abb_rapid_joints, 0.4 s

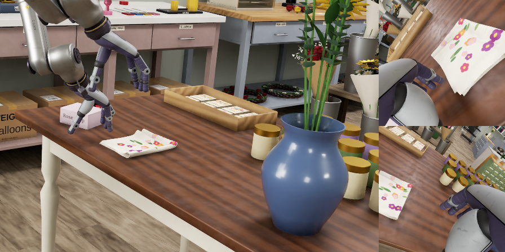R joints -22 7 128 -63 28 62, 467 -165 239, 1 1 -100, 99 10 1, 106, tips 16 -13 135, 28 115 137, 5 116 138, -18 116 134. L joints -28 40 130 -97 48 126, 480 85 45, -9 19 -98, -96 -27 3, 106, tips 16 12 136, 28 -115 137, 6 -115 138, -18 -116 134. Camera -39 -1638 626, 42 86 -29, 91 -41 10
T_ROB_R: MoveAbsJ [-22.1,6.8,127.5,-63.0,28.4,62.4], vmax, fine, tool0;
T_ROB_R: g_MoveTo 105.6;
T_ROB_R: Set_thumb [16.5,-12.7,135.3];
T_ROB_R: Set_index [28.4,114.8,137.3];
T_ROB_R: Set_middle [5.5,115.6,137.8];
T_ROB_R: Set_ring [-17.6,116.0,134.0];
T_ROB_L: MoveAbsJ [-27.5,40.4,130.4,-96.6,48.2,125.7], vmax, fine, tool0;
T_ROB_L: g_MoveTo 105.6;
T_ROB_L: Set_thumb [16.4,12.5,135.6];
T_ROB_L: Set_index [28.4,-114.9,137.3];
T_ROB_L: Set_middle [5.5,-115.4,137.9];
T_ROB_L: Set_ring [-17.6,-116.0,133.9];

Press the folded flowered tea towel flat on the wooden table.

T_ROB_R: Set_thumb [17.1,-13.0,135.3];
T_ROB_R: Set_index [28.4,114.6,137.3];
T_ROB_R: Set_middle [5.5,115.8,137.7];
T_ROB_R: Set_ring [-17.6,116.2,133.9];
T_ROB_L: MoveAbsJ [-27.8,42.9,132.4,-100.1,48.9,131.6], vmax, fine, tool0;
T_ROB_L: Set_thumb [16.2,13.2,135.5];
T_ROB_L: Set_index [28.1,-115.2,137.7];
T_ROB_L: Set_ring [-17.6,-116.2,133.8];
